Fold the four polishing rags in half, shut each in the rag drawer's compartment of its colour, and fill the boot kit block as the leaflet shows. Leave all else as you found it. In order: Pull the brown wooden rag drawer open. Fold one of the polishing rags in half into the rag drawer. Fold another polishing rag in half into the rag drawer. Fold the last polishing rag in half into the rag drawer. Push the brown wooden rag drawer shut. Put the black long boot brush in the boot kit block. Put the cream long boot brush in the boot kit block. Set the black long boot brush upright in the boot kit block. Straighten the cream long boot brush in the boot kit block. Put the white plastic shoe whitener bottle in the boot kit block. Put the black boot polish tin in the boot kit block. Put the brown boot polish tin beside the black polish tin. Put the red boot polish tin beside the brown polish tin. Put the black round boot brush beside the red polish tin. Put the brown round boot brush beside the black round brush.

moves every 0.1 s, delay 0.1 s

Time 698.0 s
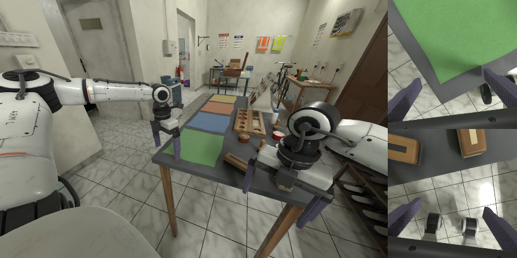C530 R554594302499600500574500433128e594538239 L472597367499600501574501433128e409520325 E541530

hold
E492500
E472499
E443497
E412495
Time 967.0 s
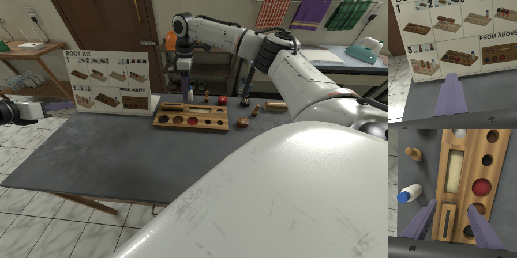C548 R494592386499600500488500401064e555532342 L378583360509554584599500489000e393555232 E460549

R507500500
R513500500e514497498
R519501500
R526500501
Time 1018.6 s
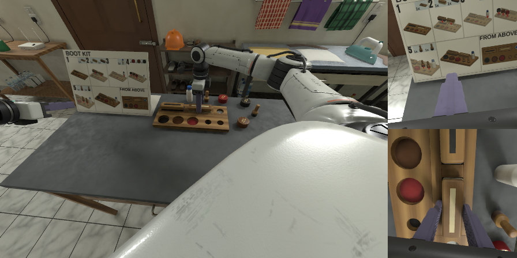C548 R511613385503600499525500597042e569544339 L378583360509554584599500489000e393555232 E460549

hold
hold
hold
hold
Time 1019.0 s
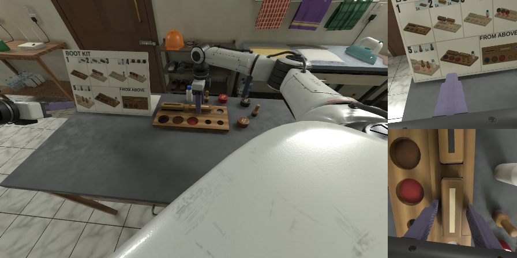C548 R511613385503600499527500596058e569544339 L378583360509554584599500489000e393555232 E460549

R500497500
R500494500
R500490501
R500486501e499492501
R499483502500502501500e500491501
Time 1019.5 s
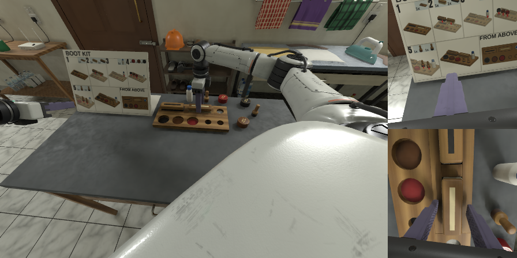C548 R511610385503600499527500596058e569542339 L378583360509554584599500489000e393554232 E460549

R499482504500504501500
R498481506501506501500
R495481507501508501500
R495485509501510501500
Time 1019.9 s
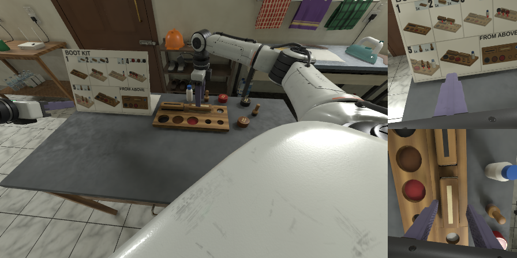C548 R510601387501600500534500594058e568539340 L378582360509554584599500489000e393554232 E460549

R494488511502512502500
R493490512503513502500
R493491512502514503504
R493492513502515503500
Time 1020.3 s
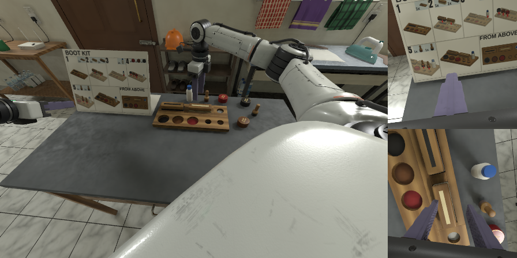C548 R508596392499600503551498586058e564537341 L378582360509554584599500489000e393554232 E460549

R493493514503515502500
R493495513503514502500
R492496513502514503505
R493497514502515503505
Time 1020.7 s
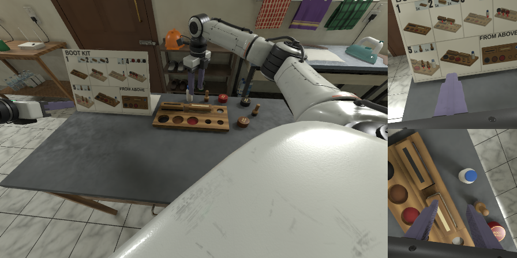C548 R505593398496600507569498572058e560537341 L378583360509554584599500489000e393554232 E460549

R493499514503515502505
R492500514503514502500
R492501514503514503500
R492502514503514503500e490497502
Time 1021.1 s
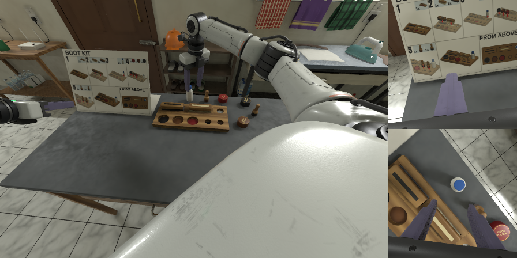C548 R501593404494599512584499555063e556537342 L378583360509554584599500489000e393554232 E460549

R493505514502512502500
R493509513502510502503
R495514511502509501500
R496519509501506501495
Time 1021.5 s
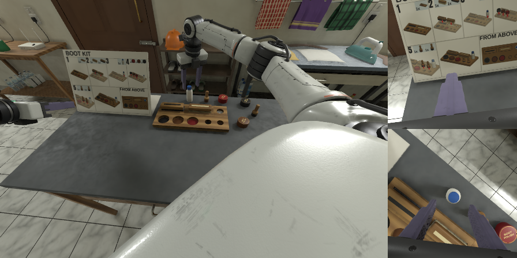C548 R498596410493599516592500539066e551538342 L378583360509554584599500489000e393555232 E460549

R496522508501504501500
R497524507
R498524506501501500505
R499521504
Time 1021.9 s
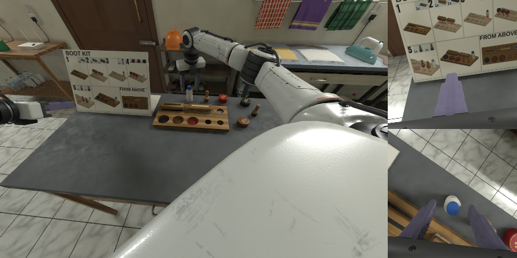C548 R497606413494598517594500534066e546542342 L378583360509554584599500489000e393555232 E460549

R499516503
R498511502
R499506501
R500503501
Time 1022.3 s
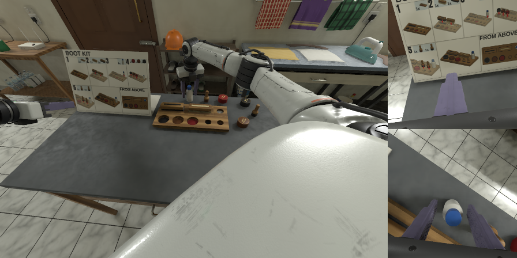C548 R496612414494598517594500533061e544544342 L378583360509554584599500489000e393555232 E460549

hold
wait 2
R500500500500500500460
R500500500500500500460
R500500500500500500460
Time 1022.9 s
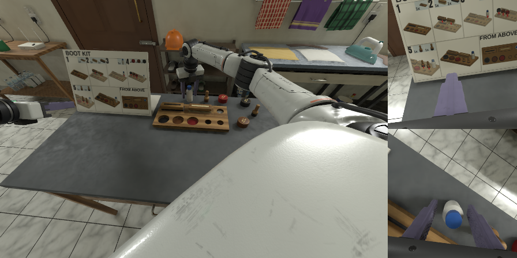C548 R496613414494598517594500533061e544544342 L378583360509554584599500489000e393555232 E460549

hold
R500500500500500500460
R500500500500500500490
R500500500500500500490
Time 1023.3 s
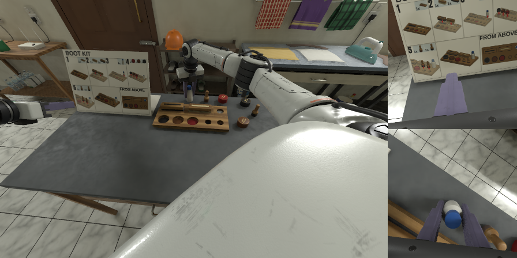C548 R496613414494598517594500533035e544544342 L378583360509554584599500489000e393555232 E460549

R500500500500500500490
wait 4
R500497499
R501494499
R501488499
R502484498
R503480496
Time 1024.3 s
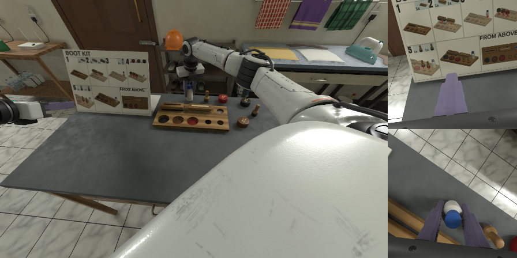C548 R497609414494598518594500533035e546543342 L378583360509554584599500489000e393555232 E460549

R505479494499501500500
R510480491
R513482489499502501500e525491500
R518486487500503501500
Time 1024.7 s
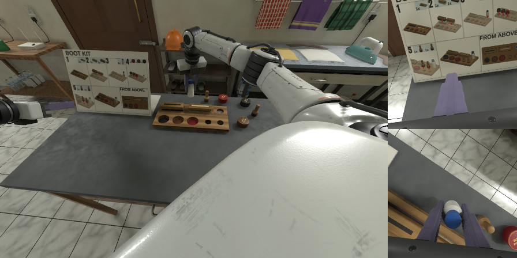C548 R500601411494598517595500532035e554539342 L378583360509554584599500489000e393555232 E460549

R522490485499504500500
R525494483499505500500
R527497482499505500500
R528499481499505500500
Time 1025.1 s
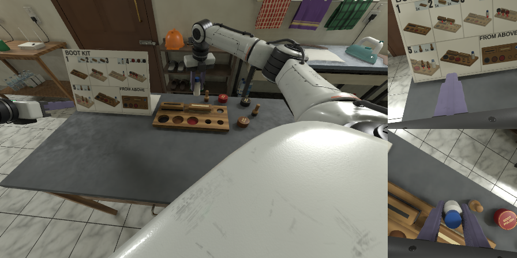C548 R510596404494598518597501526035e569538339 L378583360509554584599500489000e393554232 E460549

R528499481499505500500
R528499481499505500500
R527499481499505500500
R527499481499505500500
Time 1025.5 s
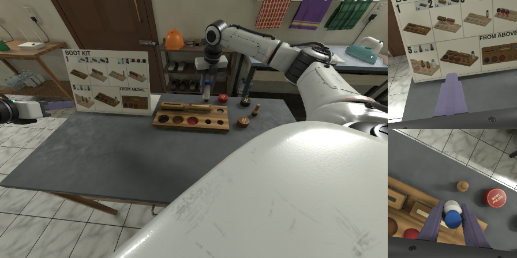C548 R522596395496598518598501518035e584539334 L378583360509554584599500489000e393554232 E460549

R527500482499505499500
R524504483499504499500
R520507485500504500500
R516510489500503500500
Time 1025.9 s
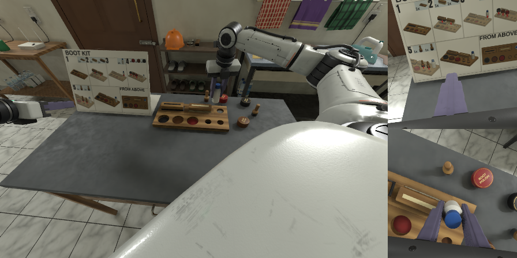C548 R533597387497598518599501511035e594538328 L378583360509554584599500489000e393554232 E460549

R513513491499502500500
R508514494
R504513497
R502510498
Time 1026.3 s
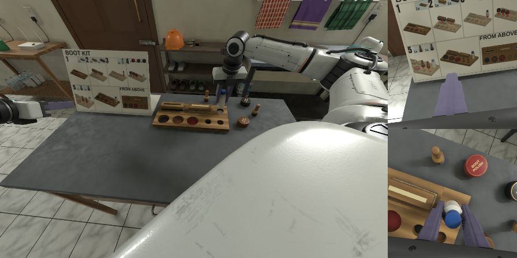C548 R538603384498598517600501508035e598538325 L378583360509554584599500489000e393554232 E460549

R501506499
R500503500
hold
hold
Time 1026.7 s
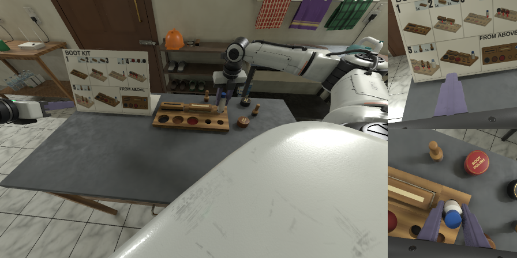C548 R538605383498598517600501508035e598539325 L378583360509554584599500489000e393554232 E460549

hold
R500500500
hold
R501501499
R501502499
R500503499
R500504500
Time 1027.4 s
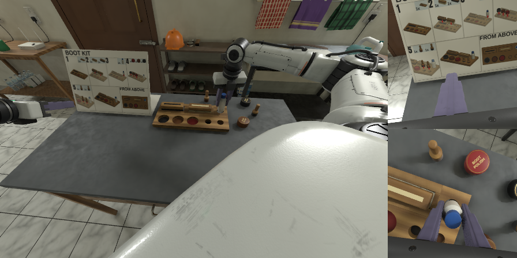C548 R538606383498598517600501508035e599539325 L378583360509554584599500489000e393554232 E460549

R500504500
R500503500
R500503500
R500504499
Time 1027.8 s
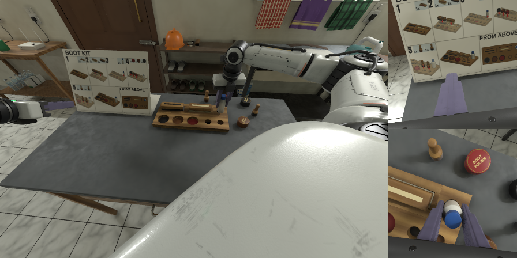C548 R538608383498598517600501508035e598539325 L378583360509554584599500489000e393554232 E460549

R500504499
R500504500
R500503500
R500503500
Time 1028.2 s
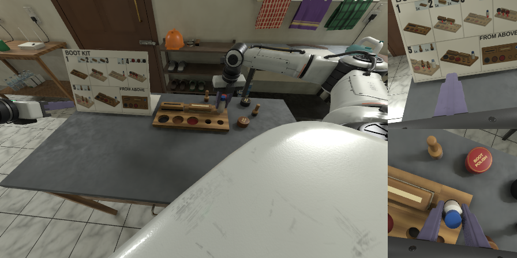C548 R538610383498598517600501508035e598539325 L378583360509554584599500489000e393554232 E460549

R500503500e500497500
R500504500
hold
R500500500 L500500500
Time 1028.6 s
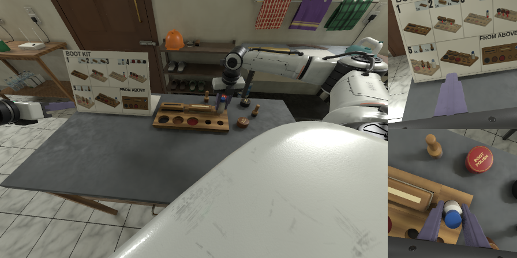C548 R538612383498598518600501508035e598540325 L378584360509554584599500489000e393555232 E460549

hold
hold
hold
hold
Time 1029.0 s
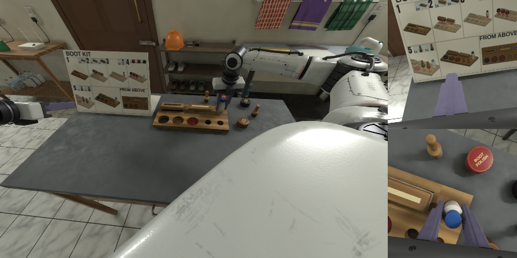C548 R538611383498598517600501508035e598540325 L378583360509554584599500489000e393555232 E460549

hold
R500500500500500500514
hold
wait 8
R500497500
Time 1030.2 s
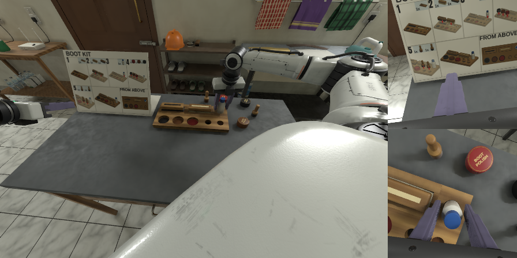C548 R538611383498598517600501508049e598540325 L378583360509554584599500489000e393555232 E460549

R500493500
R500487499
R500482498
R500476498
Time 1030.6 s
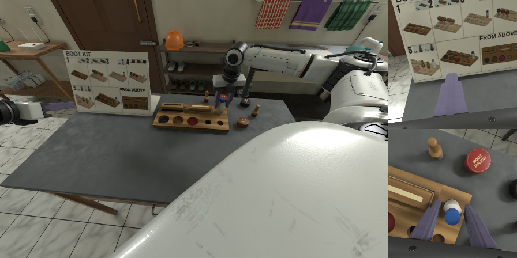C548 R538606383498598518600501508049e599539324 L378583360509554584599500489000e393555232 E460549

R502472499500499500503
R506472501500498500500
R510475503499496499506
R514482506498494499500
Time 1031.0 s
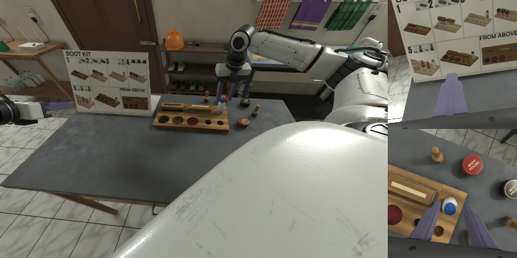C548 R541594383497598517599501512055e600537324 L378583360509554584599500489000e393555232 E460549

R519489509497493499505
R525495512496491498500
R530500515496489498504
R532504517496487498500
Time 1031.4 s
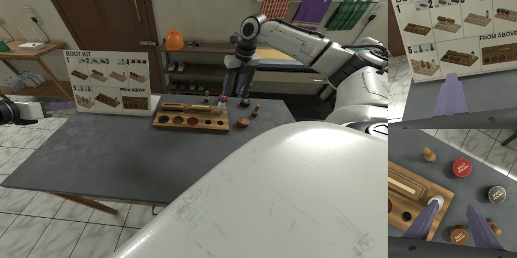C548 R551591388497599511597500525064e600537323 L378583360509554584599500489000e393555232 E460549

R533506517496487498505
R533506517496487498500
R533508517497488497503
R529512516497489497500
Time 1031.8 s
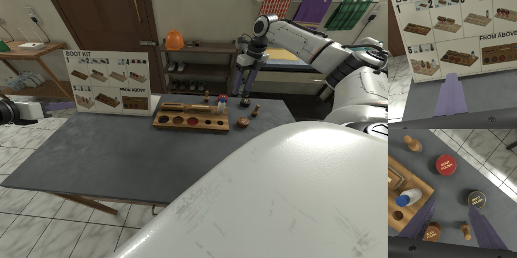C548 R566594395498600504590500544072e599537325 L378583360509554584599500489000e393555232 E460549

R525516514497491498500
R520521512498493499500
R516525509500495499500
R511528506500497499500
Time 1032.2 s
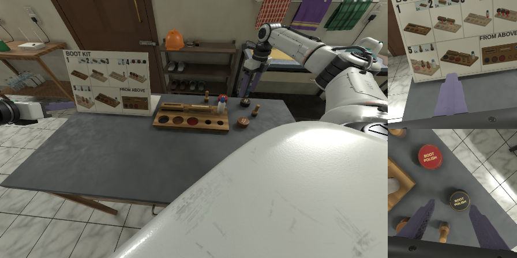C548 R576603400499600500584501554072e595539327 L378583360509554584599500489000e393555232 E460549

R508528504500499499505
R505525503e498502502
R502520502
R501514502
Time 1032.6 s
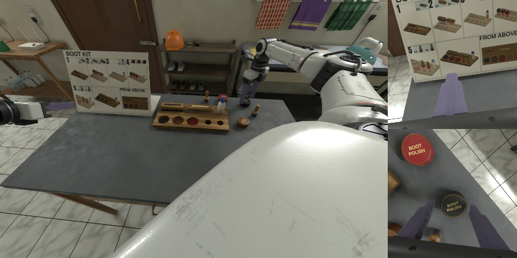C548 R578614401500600500584500555077e594541328 L378583360509554584599500489000e393555232 E460549

R501509501500500500497
R501504500
hold
hold
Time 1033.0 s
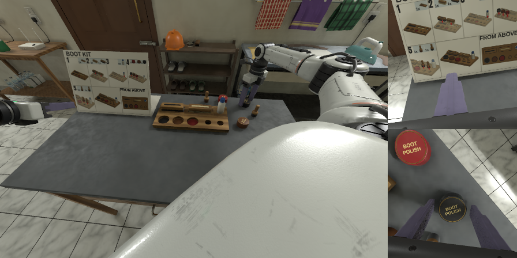C548 R578617401500600500584500555074e594542328 L378583360509554584599500489000e393555232 E460549

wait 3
R500500500500500500460
R500500500500500500460
R500500500500500500460
hold
R500500500500500500460
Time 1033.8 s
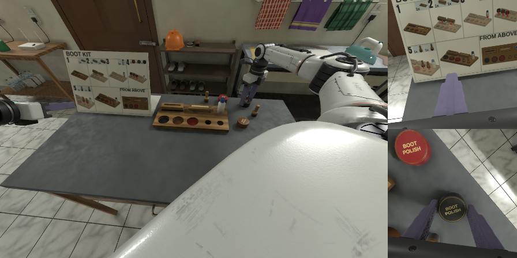C548 R578617401500600500584500555054e594542328 L378583360509554584599500489000e393555232 E460549

R500500500500500500490
R500500500500500500490
R500500500500500500490
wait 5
R499496500
R499492499
R498486499
R495481499 L500500500
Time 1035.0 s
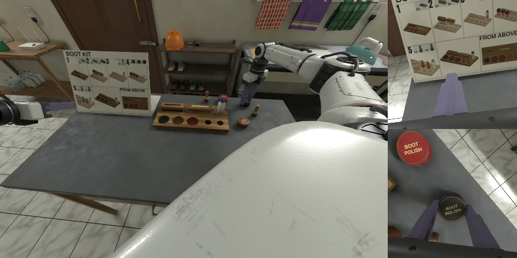C548 R578614401500600500584500555054e594541328 L378584360509554584599500489000e393555232 E460549

R492476497
R488471495
R484468493
R480468491
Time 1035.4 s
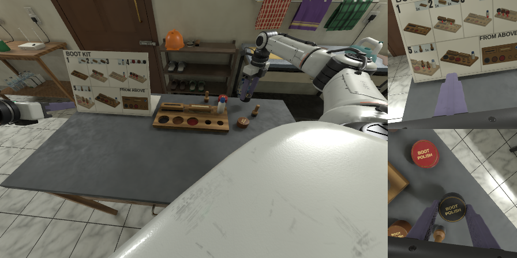C548 R574603400500600500584500555054e595539327 L378583360509554584599500489000e393555232 E460549

R474470488
R469473486
R467477486
R466482485
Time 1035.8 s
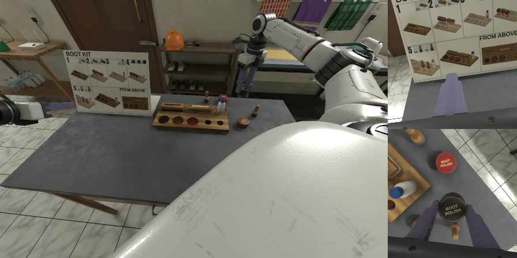C548 R562590394500600500584500555054e594537328 L378584360509554584599500489000e393555232 E460549

R463488484
R461492484e491497506
R460496483
R460498482
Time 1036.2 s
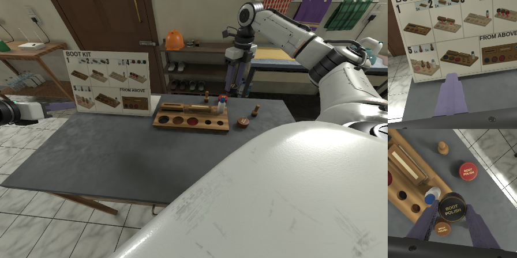C548 R545586388500600500584499555054e589537331 L378584360509554584599500489000e393555232 E460549

R460500482
R459501482
R459502483
R458503485e478499510
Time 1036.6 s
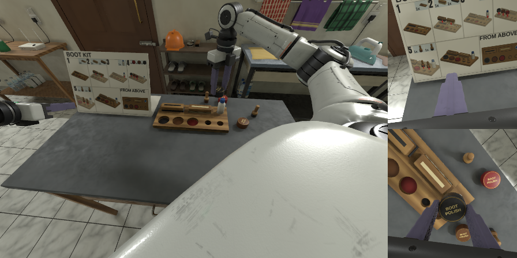C548 R527586380500600500584500555054e582538335 L378584360509554584599500489000e393555232 E460549

R458505487
R458507488
R458509490
R458510491
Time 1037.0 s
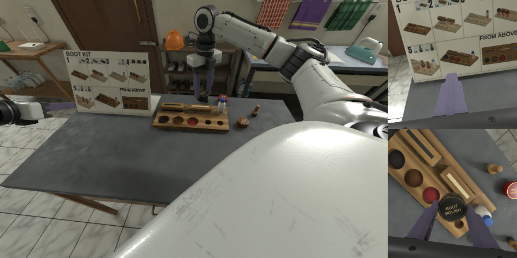C548 R508588375500600500584500555054e569538340 L378584360509554584599500489000e393555232 E460549

R458511491
R458512491
R458512492
R459513492
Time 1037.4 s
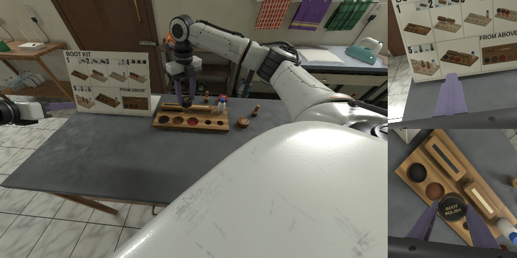C548 R489593371500600499584500555054e554540342 L378584360509554584599500489000e393555232 E460549

R461516493e469503499
R465518495
R470519496
R476520496
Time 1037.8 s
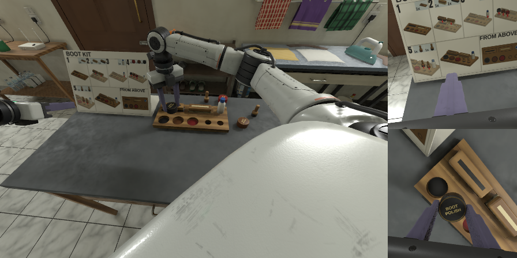C548 R473600369500600499584500555054e540543341 L378584360509554584599500489000e393555232 E460549

R482518497
R488516497
R493512499
R496508500
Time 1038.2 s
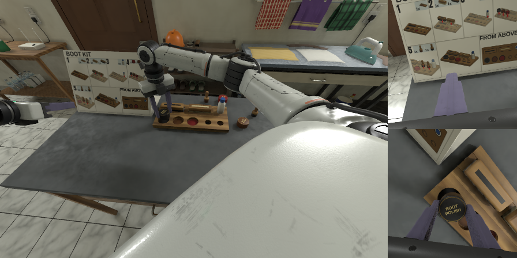C548 R466608368500600500584500555054e535546340 L378584360509554584599500489000e393555232 E460549

R498504499
hold
hold
hold
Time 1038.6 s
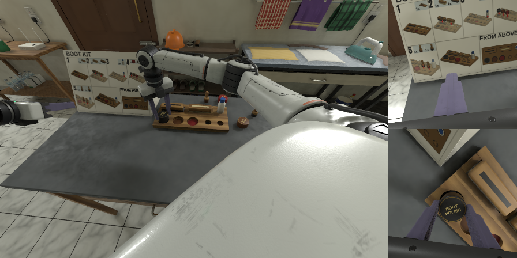C548 R465610368500600500584500555054e534546340 L378584360509554584599500489000e393555232 E460549

hold
R499500500
hold
R499501500
hold
R499502500
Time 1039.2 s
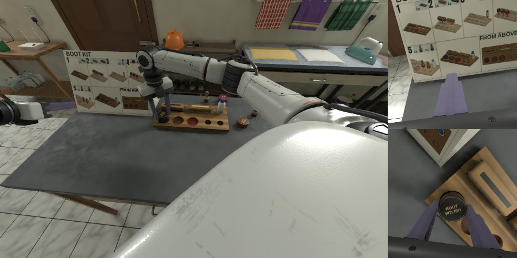C548 R465610368500600500584500555054e534546340 L378584360509554584599500489000e393555232 E460549

R500504500
R500504500
R501503500
R500504500
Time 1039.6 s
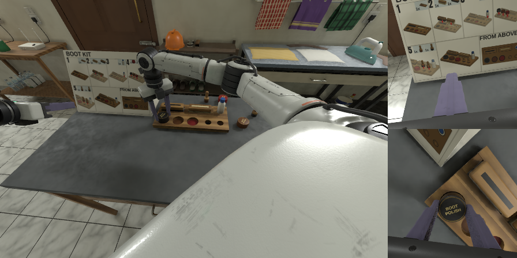C548 R464612368500600500584500555054e534547340 L378584360509554584599500489000e393555232 E460549

R500504500
R500504500
R500504500
R500504500
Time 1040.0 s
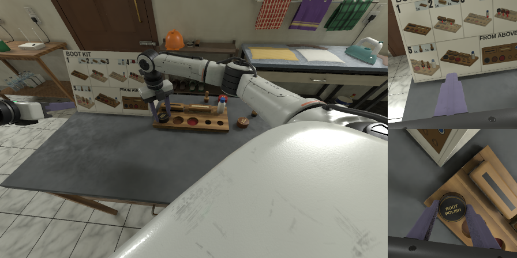C548 R464614368500600500584500555054e534548340 L378584360509554584599500489000e393555232 E460549

R500503500
R500503500
R500503500
hold
